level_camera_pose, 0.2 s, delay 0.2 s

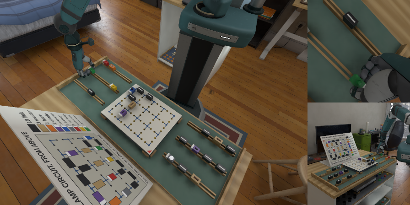R -288 546 581, 37 80 48, -48 60 -64, 11, tips 18 48 121, 23 73 99, 5 75 105. Base. Camera 599, 4 83 56, 100 -5 0
R428636395537580548452560436011t500500500i500500500m500500500 B500500500

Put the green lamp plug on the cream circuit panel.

R428630395536580548453560436000t502508496i500498500m500499500
